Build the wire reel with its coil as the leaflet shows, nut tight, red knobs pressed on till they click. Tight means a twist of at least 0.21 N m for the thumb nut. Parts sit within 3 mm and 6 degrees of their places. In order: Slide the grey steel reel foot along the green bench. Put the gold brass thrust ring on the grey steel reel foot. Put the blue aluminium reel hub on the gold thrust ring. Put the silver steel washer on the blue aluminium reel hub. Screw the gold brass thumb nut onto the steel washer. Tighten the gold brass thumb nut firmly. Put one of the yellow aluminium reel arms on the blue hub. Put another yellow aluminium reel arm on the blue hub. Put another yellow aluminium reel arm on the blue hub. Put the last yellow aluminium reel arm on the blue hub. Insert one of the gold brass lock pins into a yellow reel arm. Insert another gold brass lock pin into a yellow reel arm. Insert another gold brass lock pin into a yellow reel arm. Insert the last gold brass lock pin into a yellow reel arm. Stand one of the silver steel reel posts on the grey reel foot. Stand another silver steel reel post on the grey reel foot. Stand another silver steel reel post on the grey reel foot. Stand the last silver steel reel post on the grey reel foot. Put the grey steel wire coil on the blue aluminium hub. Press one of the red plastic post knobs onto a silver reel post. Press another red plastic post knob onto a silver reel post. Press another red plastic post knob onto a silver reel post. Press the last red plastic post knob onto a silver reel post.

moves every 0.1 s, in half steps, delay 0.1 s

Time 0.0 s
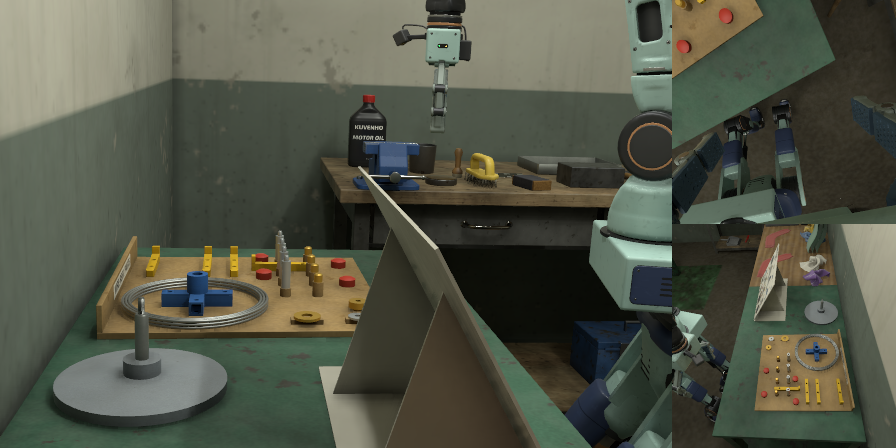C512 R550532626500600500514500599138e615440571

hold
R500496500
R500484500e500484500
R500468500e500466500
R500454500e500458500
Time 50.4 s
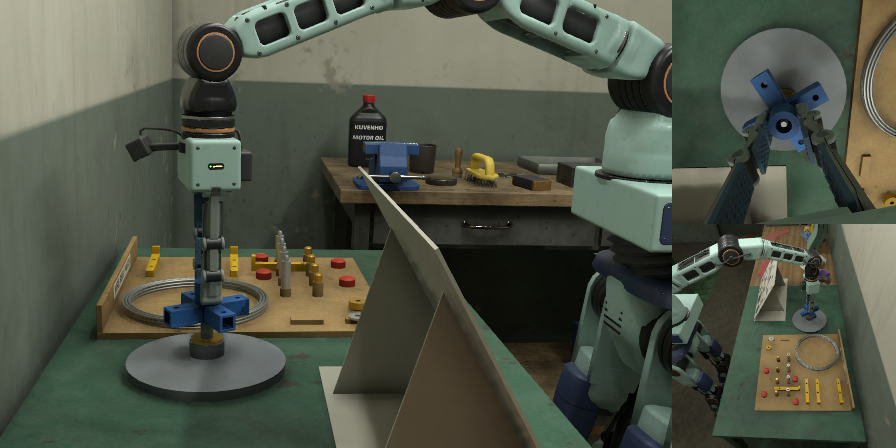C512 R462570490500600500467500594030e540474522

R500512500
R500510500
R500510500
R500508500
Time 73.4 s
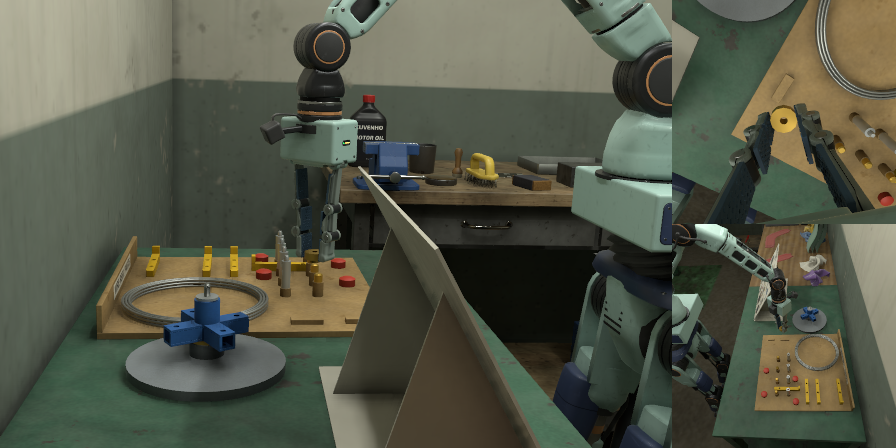C512 R494567533500600500417500556028e558439552

R474486478500466500500
R474488478500466500500
R476488479500466500500
R477490475499464502500
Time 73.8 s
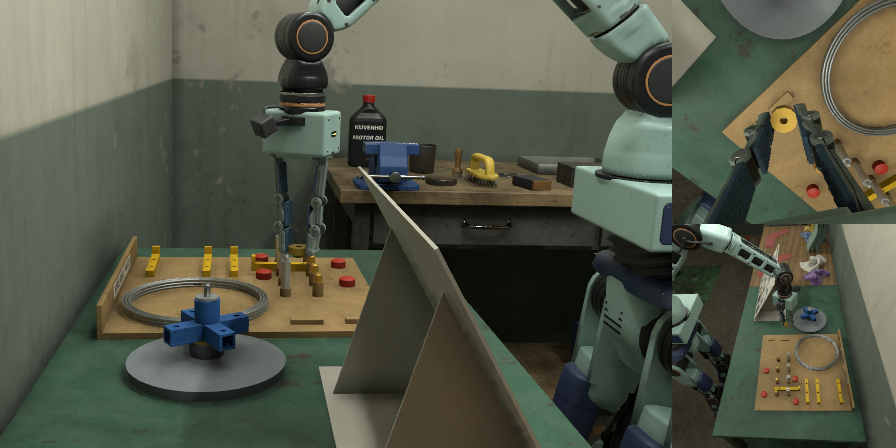C512 R489564528501600501405500532028e555441552

R476490473499464502500
R474492470500464500500
R477494469500466500500
R478494467500466500500
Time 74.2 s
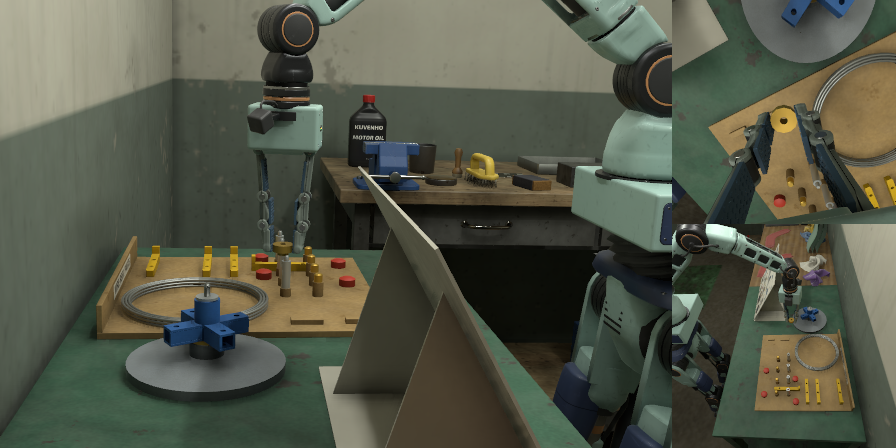C512 R483562521500600501400500506028e552445551

R479494463500466500500
R477494462499464502500
R478496465499464502500
R478494465498466499500
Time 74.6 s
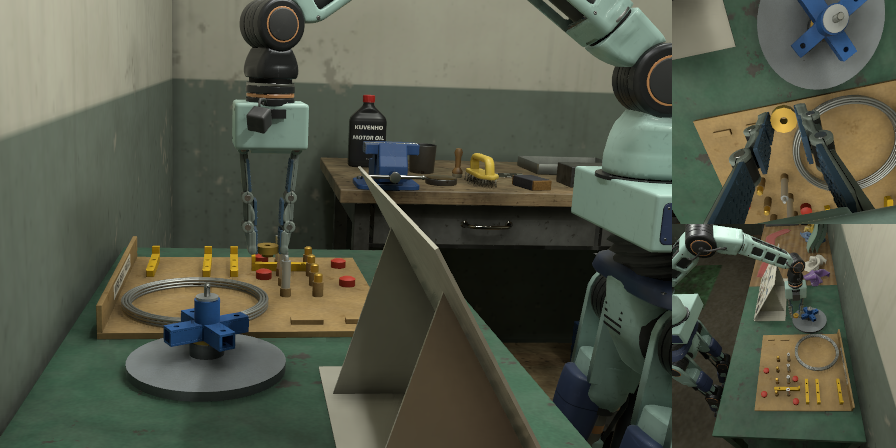C512 R479561514500600501402500479028e549449549

R478496467500466500500
R476496464500464500500
R477494462499464502500
R476494464499466502500
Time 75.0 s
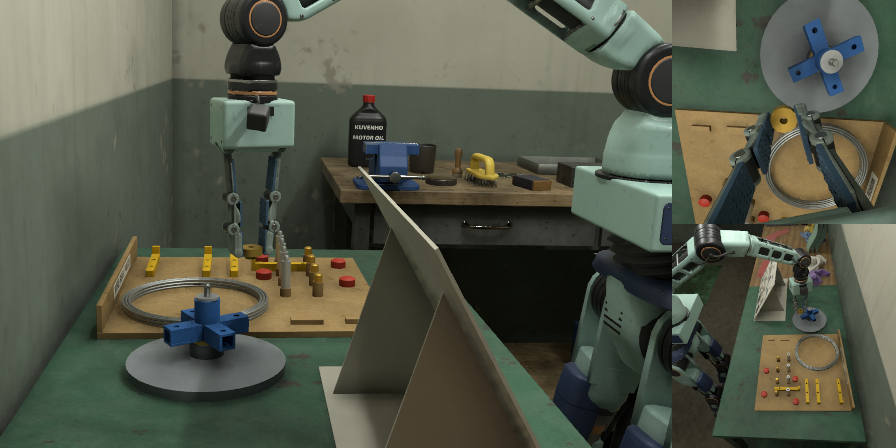C512 R474560506500600501411501454028e545455546

R478496465500466500500
R478496465500466500500
R478498465500466500500
R478498467499464502500
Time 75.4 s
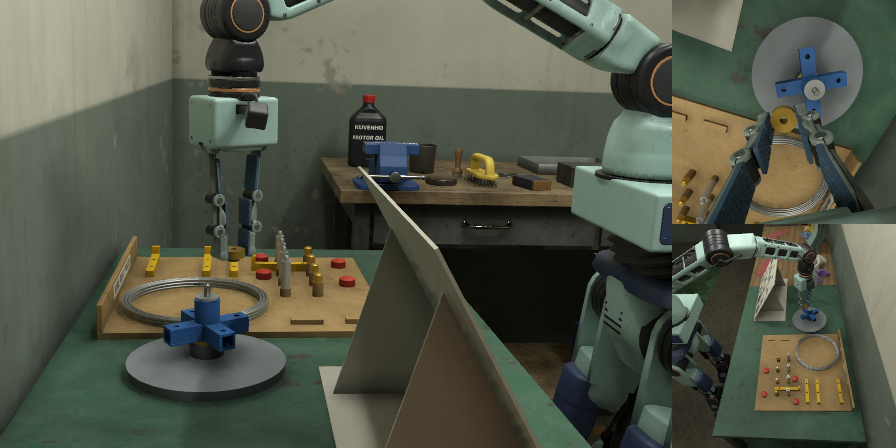C512 R469558498500600500426501432028e541462542

R479504469499468502500
R483508475500472500500
R485512482500478500500
R487514487500482500500
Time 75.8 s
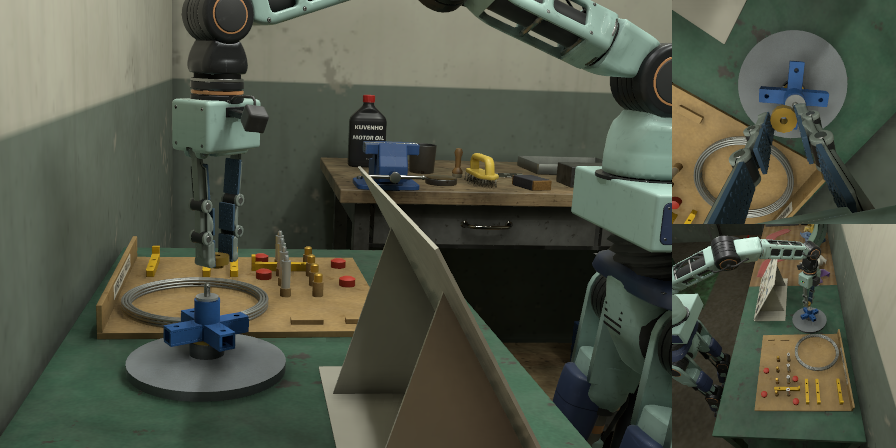C512 R465560493500600501444501417028e538469537

R492510491499486502500
R494508494499490502500
hold
R498502499500498500500
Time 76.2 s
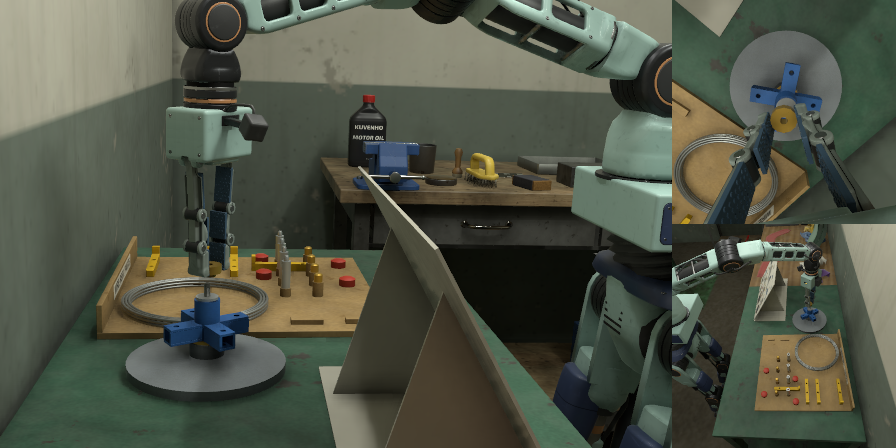C512 R463562491500600500452500412028e537473535

hold
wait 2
R499500497
hold
R499502497
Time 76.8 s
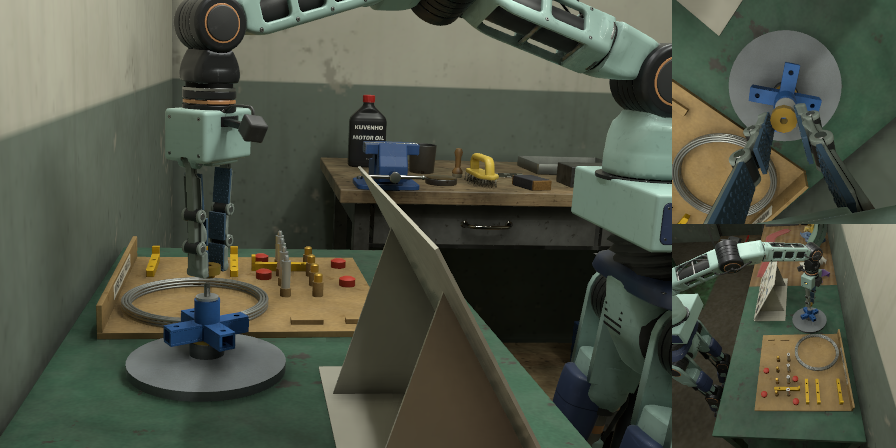C512 R463562491500600500452500412028e537474534

hold
R500504500
R500504500
R500504500
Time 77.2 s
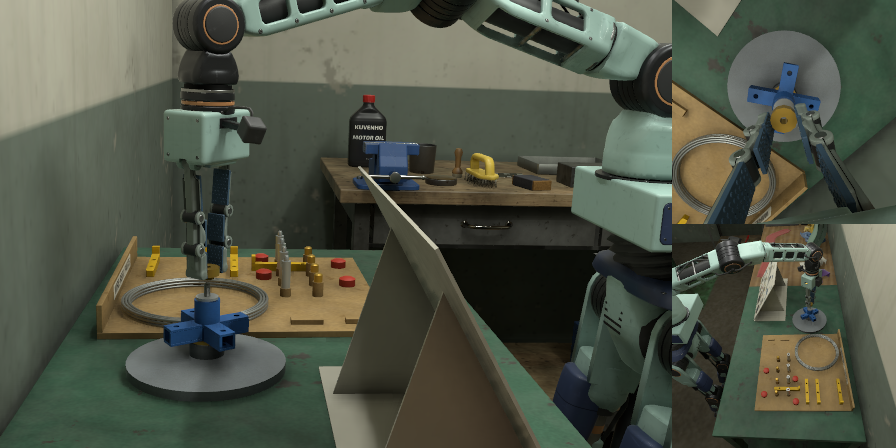C512 R463562490500600500452500412028e537475534

R500502500
R500502500
R500504500
hold
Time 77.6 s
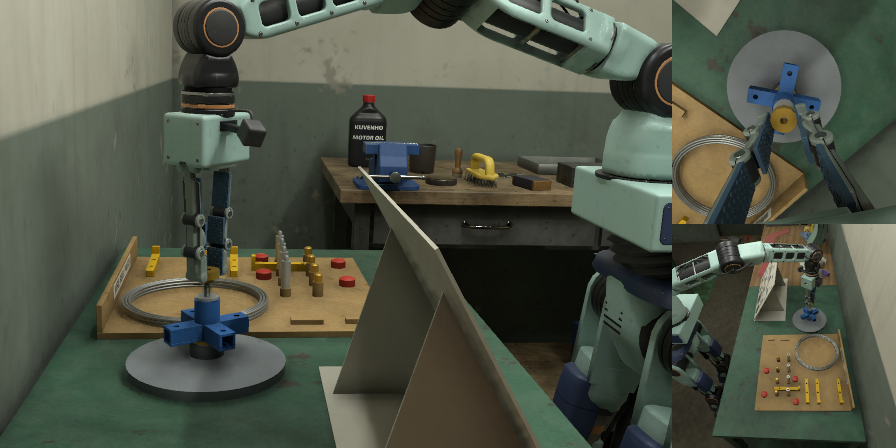C512 R463563490500600500452500412028e537475534

R500502500
R500502500
R500504500
R500504500
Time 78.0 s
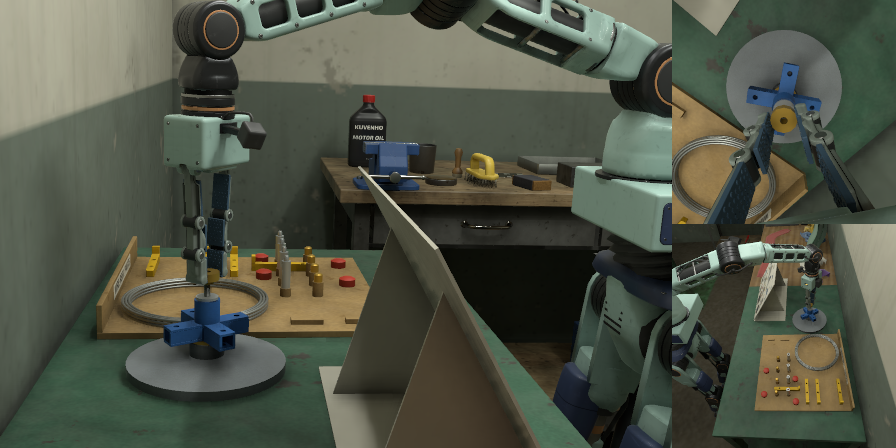C512 R463564490500600500452500412028e537475534

hold
R500502500
R500504500
R500504500
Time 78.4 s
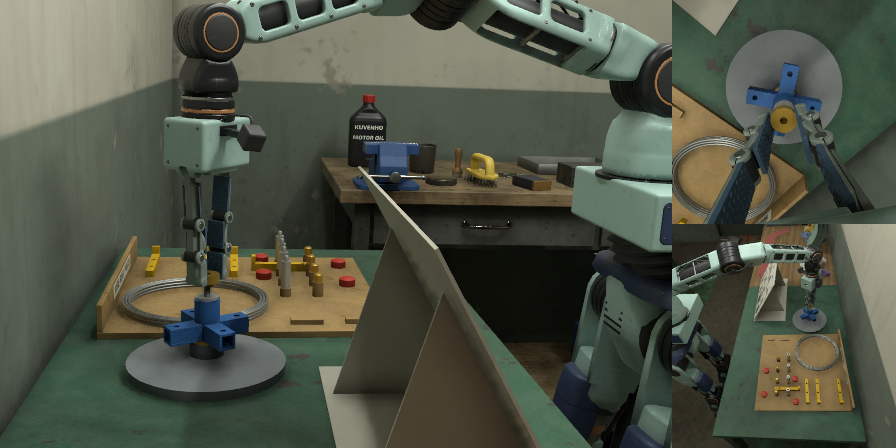C512 R463565490500600500452500412028e536475534

R500504500
hold
hold
hold
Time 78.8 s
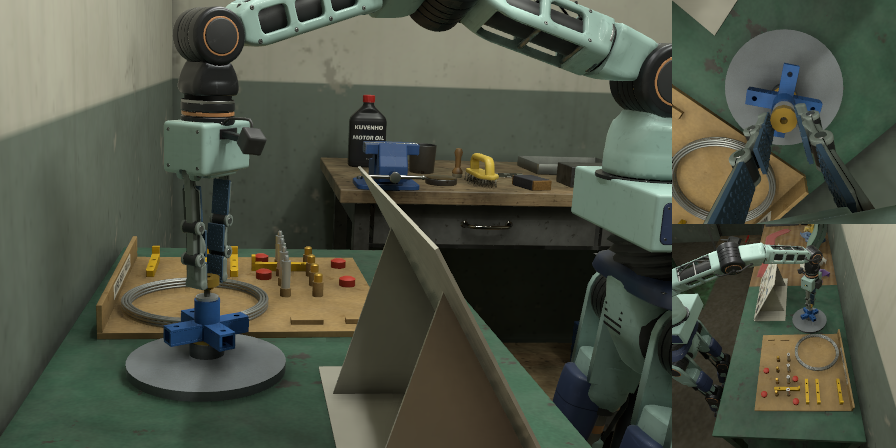C512 R463565490500600500452500412028e536476534

hold
R500500500501500498500
hold
R501502498
R500502500
R500502500
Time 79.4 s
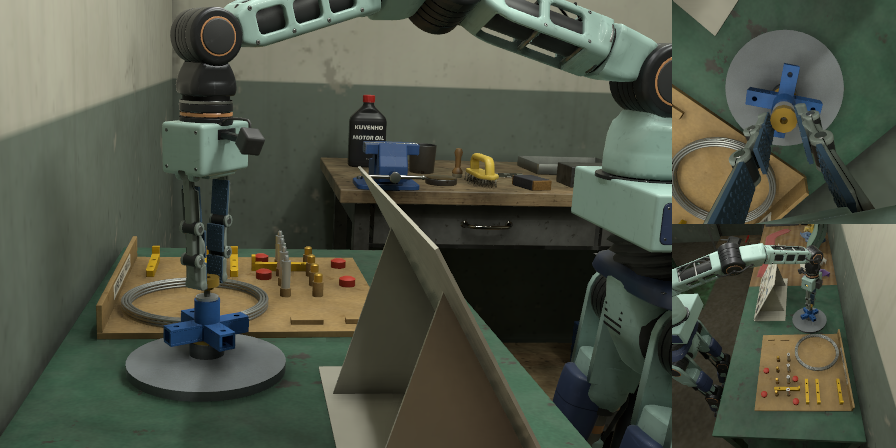C512 R463566490500600501452501412028e536477533

R500502500
R500502500
R500502500
R500502500
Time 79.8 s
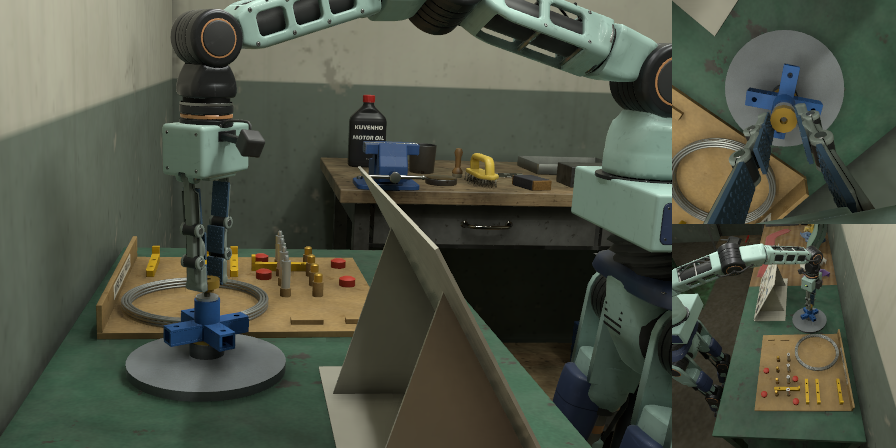C512 R463566490500600501452501412028e536477533

R500502500
R500502500
R500502500
hold
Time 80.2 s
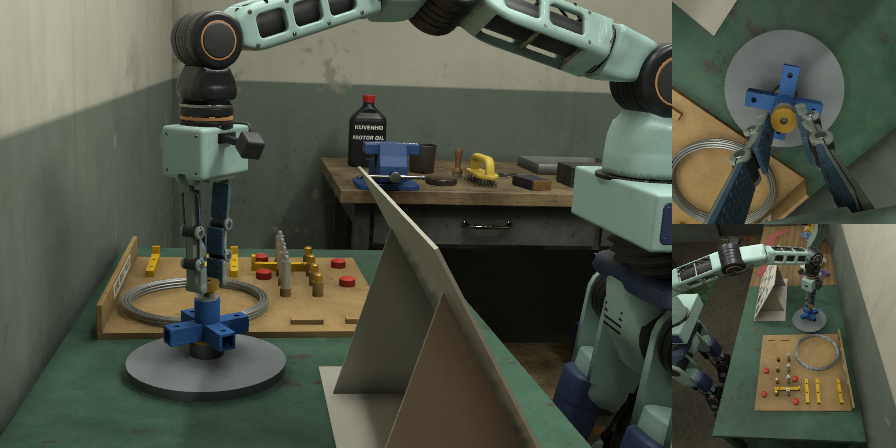C512 R463567490500600501452501412028e536477533

R500504500
hold
R500506500
R500500500
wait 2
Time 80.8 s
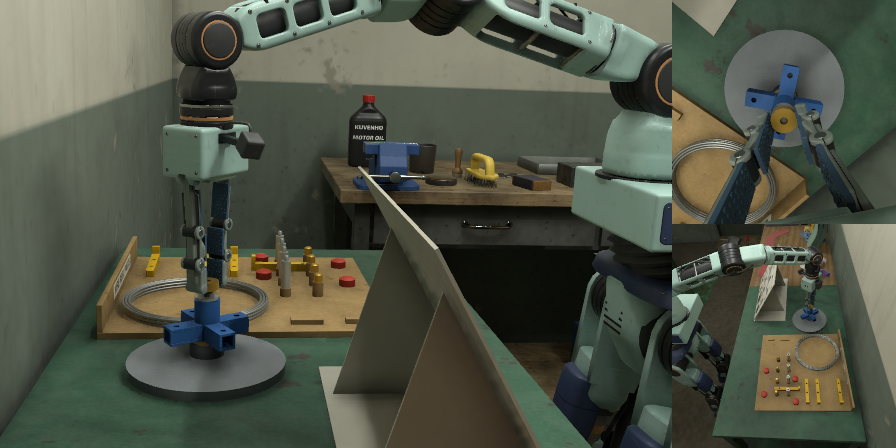C512 R463567490500600501452501412027e536477533

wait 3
R500500500500512500500
R500502500500528500500
R500502500500546500500
R500502500500562500500
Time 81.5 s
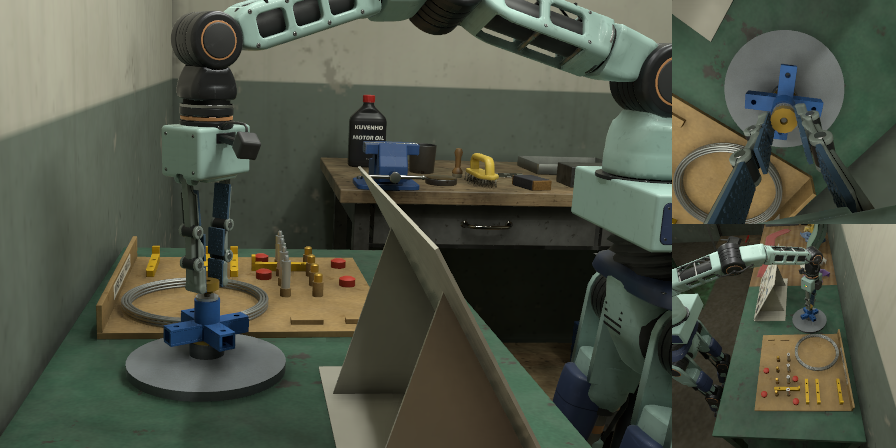C512 R463567490500600500444501417027e536477533

R500502500500580500500
R500500500500592500500
R500502500500598500500
R500502500502600501500
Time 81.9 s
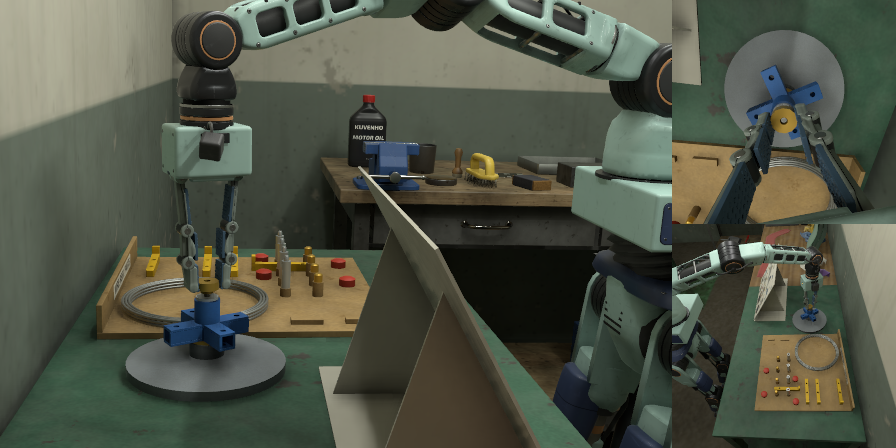C512 R462567490501600500408501462027e537476531

R500502500502600501500
R500502500500598500500
R500502500500600500500
R500502500502600501500
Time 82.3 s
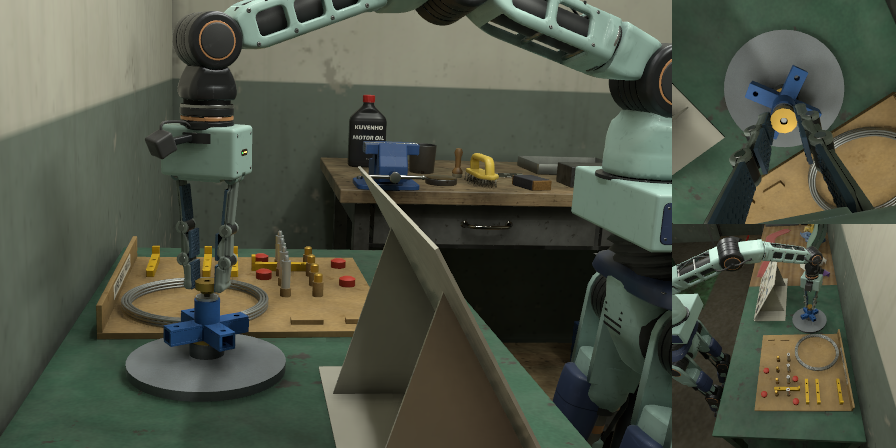C512 R462567490501600500407501536027e538475528

R500502500502600501500
R500502500500602500500
R500502500500602500500
R500502500502600501500
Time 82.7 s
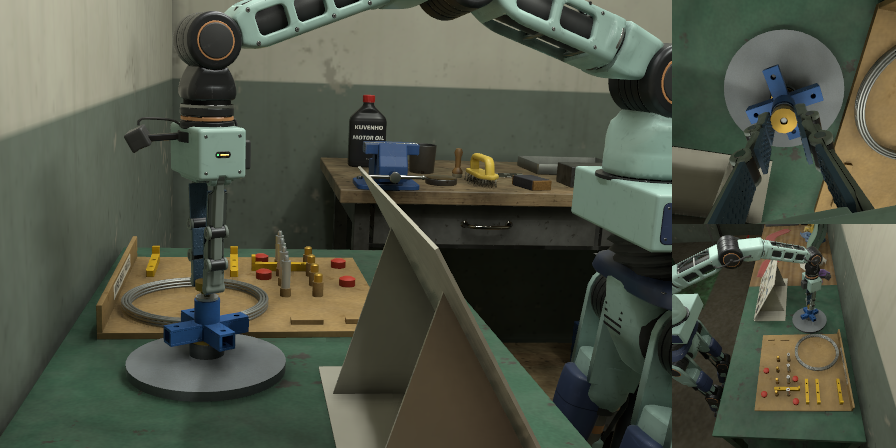C512 R462567490500600500457500590027e539474525

R500502500502602501500
R500502500500600500500
R500502500500600500500
R500502500502602501500
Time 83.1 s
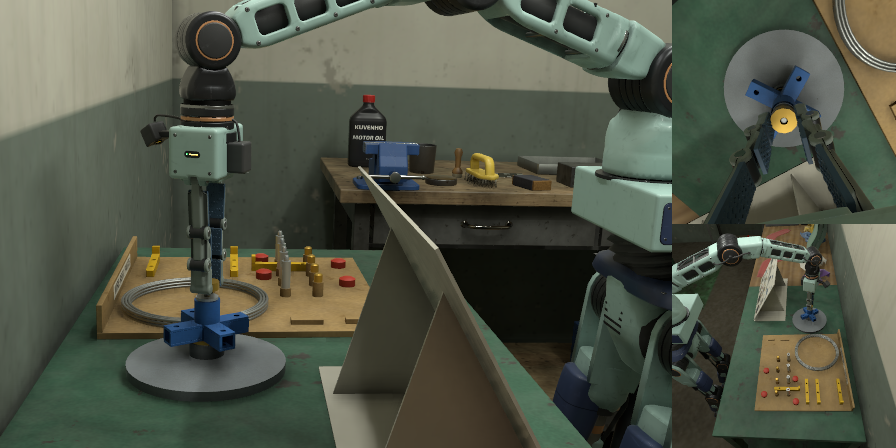C512 R462567490500600500530500595027e541473522

R500502500500602500500
R500502500500600500500
R500502500503600499500
R500502500503600499500
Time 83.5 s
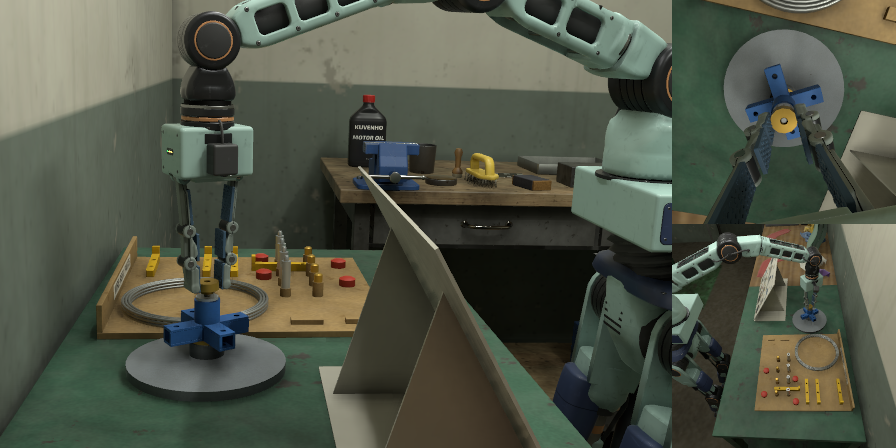C512 R462567490500600500588500547027e542473519

R500502500502602501500
R500500500500598500500
R500500500500578500500
R500500500502560501500
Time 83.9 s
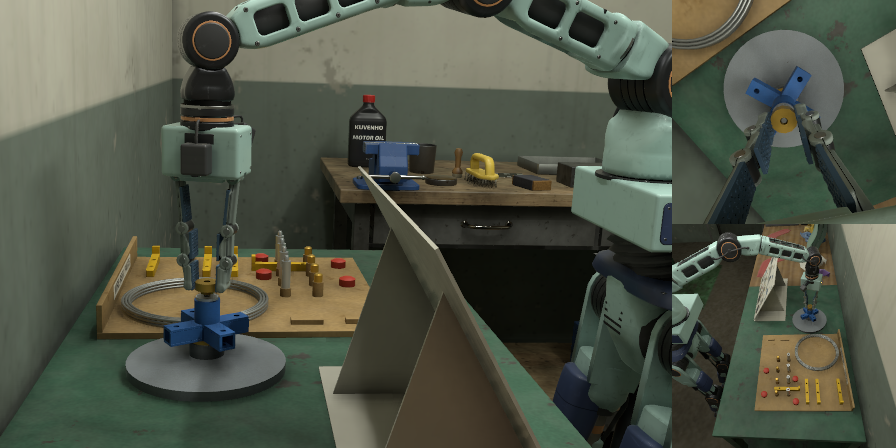C512 R462567490500600500597500474027e543474516

R500500500501544498500
R500500500500530500500
R500500500502516501500
hold
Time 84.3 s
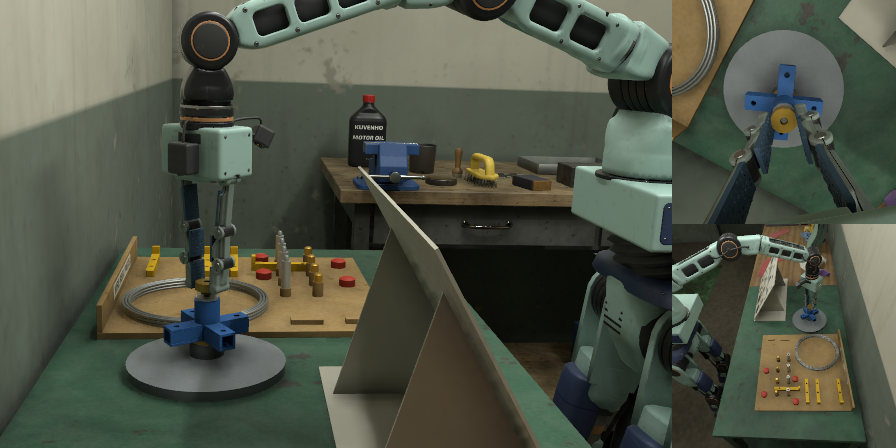C512 R462567490500600500582500442027e544474515

R500500500500500500500
hold
hold
hold
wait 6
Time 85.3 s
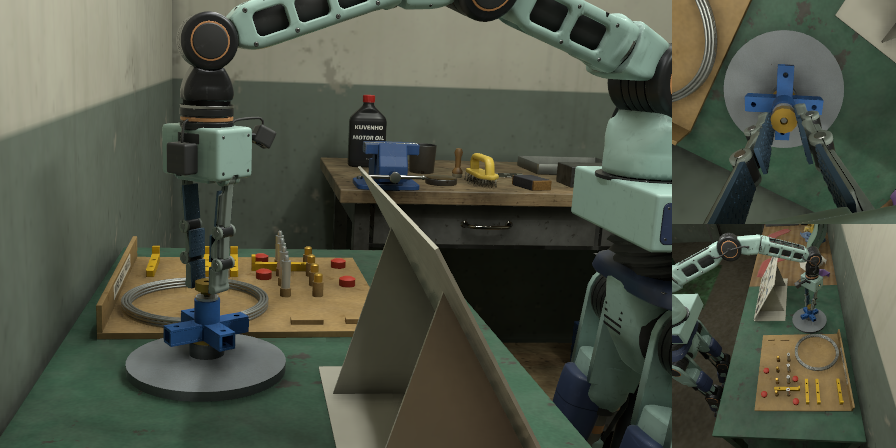C512 R462567490500600500581500441027e543474515

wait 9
R500500500500500500515
hold
hold
hold
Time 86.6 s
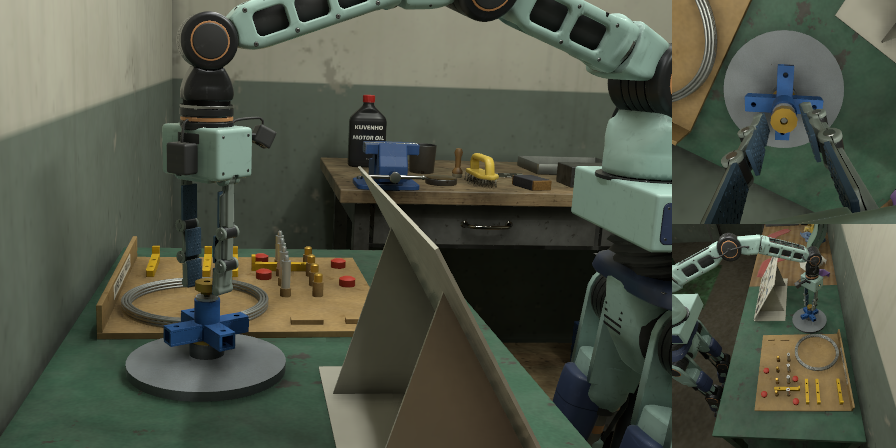C512 R462567490500600500580500441040e543474515

hold
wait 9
R500500500500486500500
R500500500500462500500
R500500500500444500500
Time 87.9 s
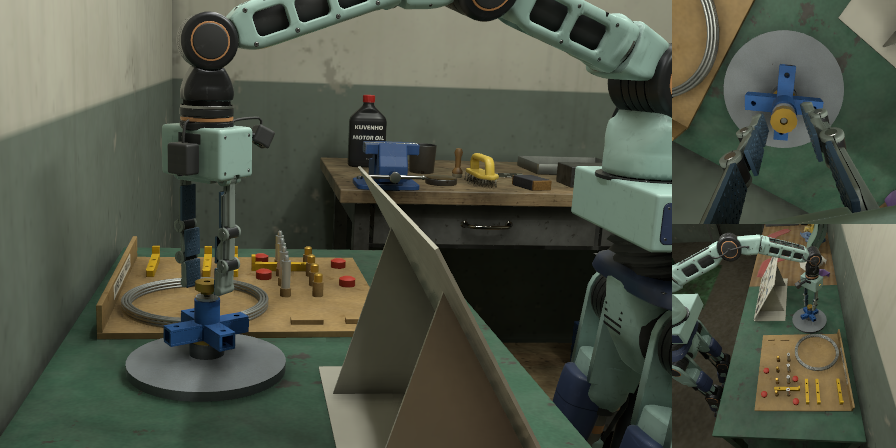C512 R462567490500600500585500447042e543474515

R500500500500438500500
R500500500500438500500
R499500502500440500500
R500500500498440499500
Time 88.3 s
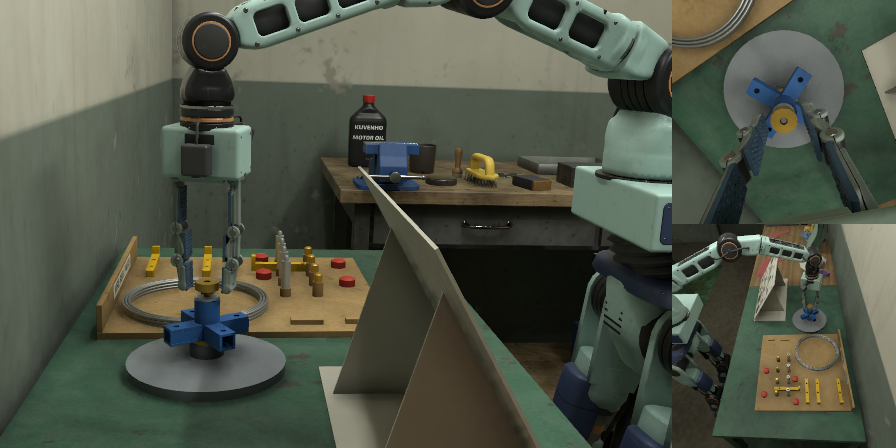C512 R462567490500600500599500485042e543474516

R500500500500438500500
R498498499500438500500
R500498500500438500500
R499500502500440500500
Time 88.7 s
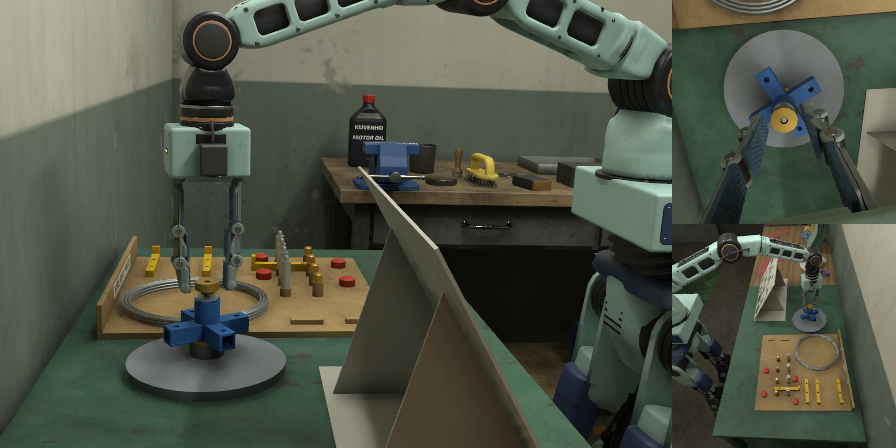C512 R462567490500600500593500536042e542474518

R500500500500438500500
R500500500500438500500
R500500500498440499500
R500500500498440499500
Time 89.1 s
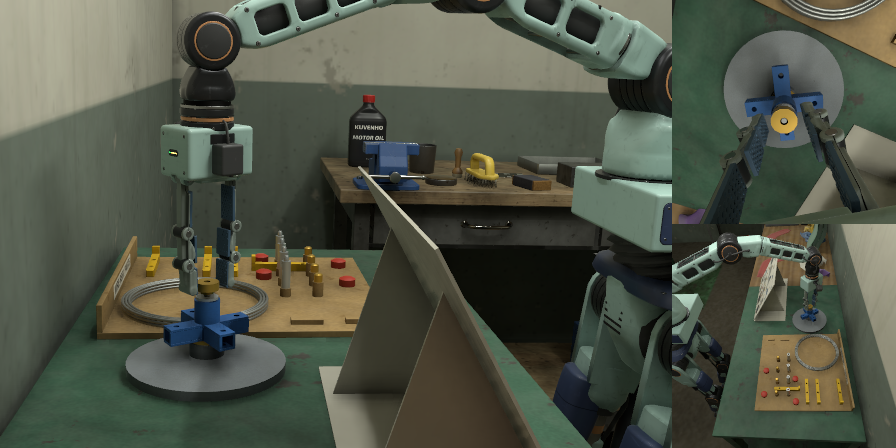C512 R462567490500600500567500575042e542473520

R500500500500440500500
R500500500500440500500
R500500500500440500500
R500500500500438500500
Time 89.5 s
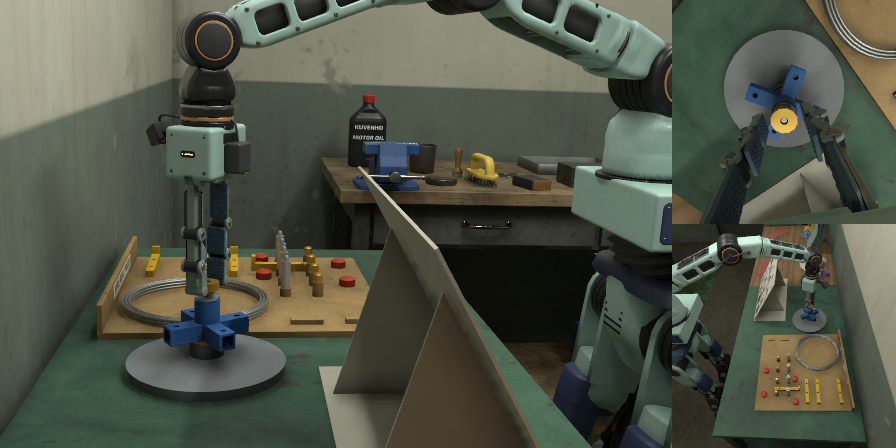C512 R462567490500600500527500596042e541473522

R501500498500438500500
R501500498500440500500
R499500502500440500500
R499500502500440500500
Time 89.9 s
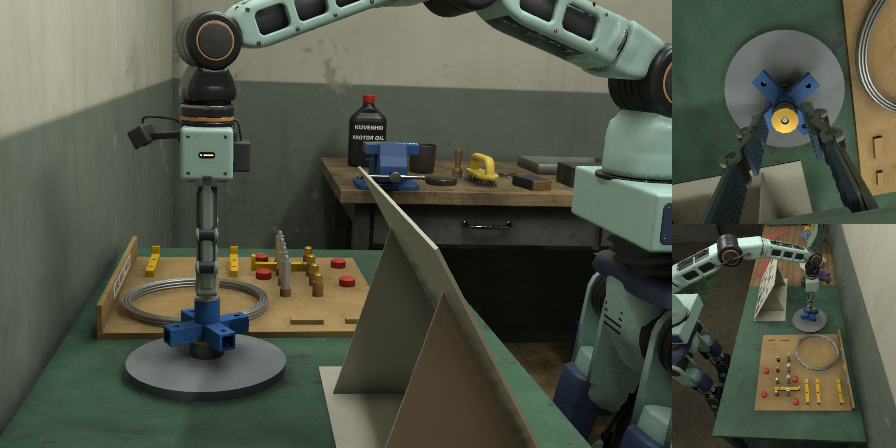C512 R462567490500600500481500598042e540473524

R500502500500438500500
R502502501500440500500
R502500501500440500500
R500498500500440500500
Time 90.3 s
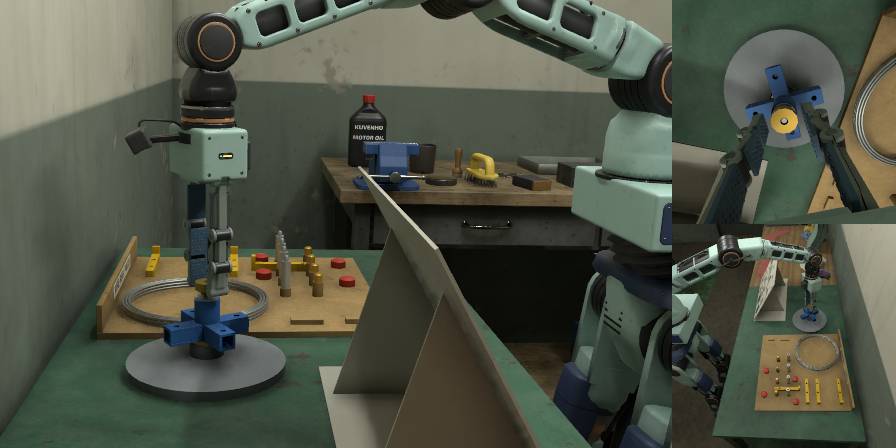C512 R462567490500600500439500579042e539474525

R501500498500452500500
R501500498500476500500
R499500502
hold
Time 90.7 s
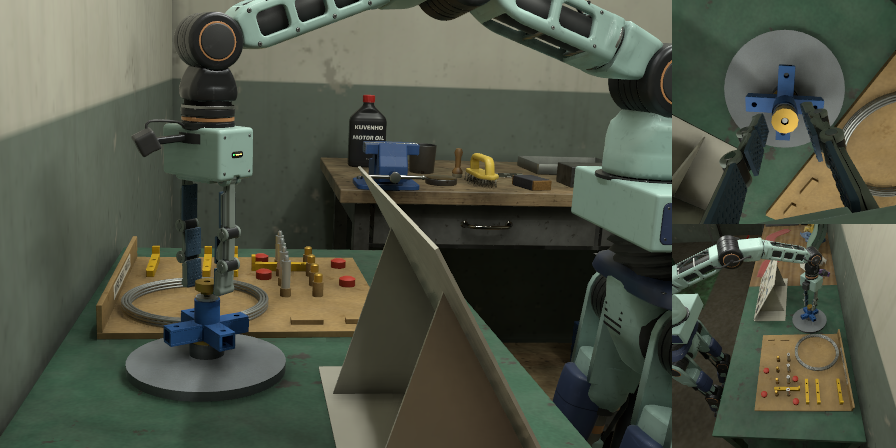C512 R462567490500600500419500559042e539474527

hold
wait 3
R500500500500500500460
R500500500500500500460
R500500500500500500460
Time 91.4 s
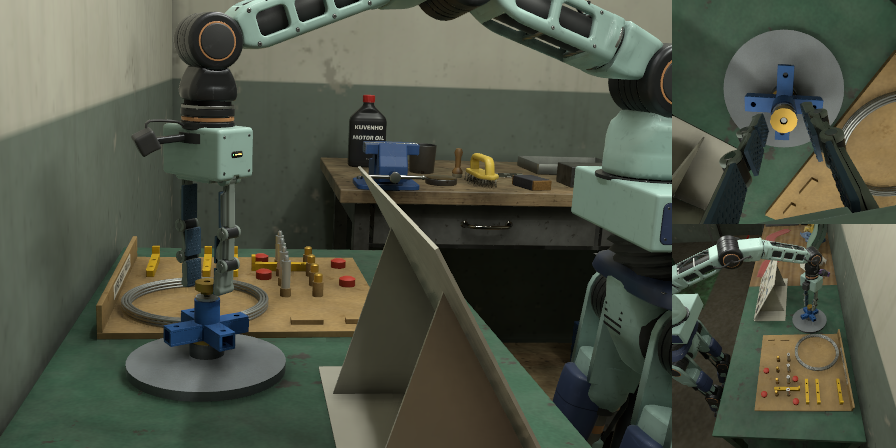C512 R462567490500600500419500559042e539474527

R500500500500500500467
hold
hold
hold
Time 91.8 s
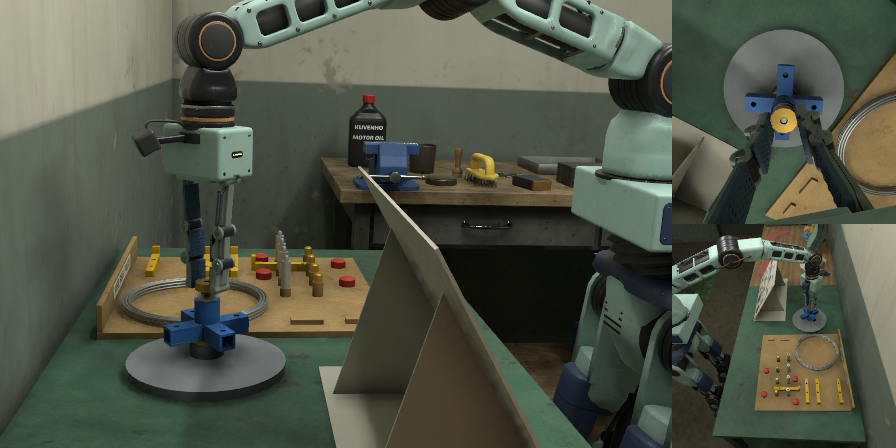C512 R462567490500600500419500559027e539474527

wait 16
R498500499500508500500
R498500499500520500500
R500500500500528500500
R500500500500530500500
